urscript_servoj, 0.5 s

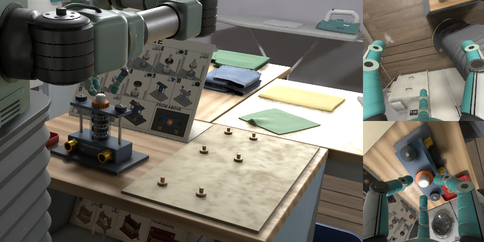R joints 95 31 -90 96 -122 112 110, 517 -140 1048, 0 0 -100, -14 99 0, 45, tips 0 -31 147, 27 15 146, -26 15 146. L joints 113 59 -83 125 -113 131 -69, 360 276 1176, 0 0 -100, 0 -100 0, 142, tips 0 82 147, 71 -41 147, -71 -41 147. Torso joints 422. Base. Camera -762 -519 1429, 94 12 -33, 15 -99 7
servoj([1.6580, 0.5458, -1.5729, 1.6828, -2.1353, 1.9511, 1.9278]) # right
rq_move(173) # right
set_thumb([0.000, -0.031, 0.147]) # right
set_index([0.027, 0.015, 0.146]) # right
set_middle([-0.026, 0.015, 0.146]) # right
servoj([1.9706, 1.0307, -1.4558, 2.1742, -1.9686, 2.2927, -1.1957]) # left
rq_move(0) # left
set_thumb([0.000, 0.082, 0.147]) # left
set_index([0.071, -0.041, 0.147]) # left
set_middle([-0.071, -0.041, 0.147]) # left
set_torso([0.422])
set_base([0.000, 0.000, 0.0000])

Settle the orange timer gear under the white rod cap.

servoj([1.7296, 0.6505, -1.5320, 1.8916, -2.0928, 2.0303, 1.9976]) # right
rq_move(145) # right
set_thumb([0.000, -0.039, 0.147]) # right
set_index([0.033, 0.019, 0.147]) # right
set_middle([-0.033, 0.019, 0.146]) # right
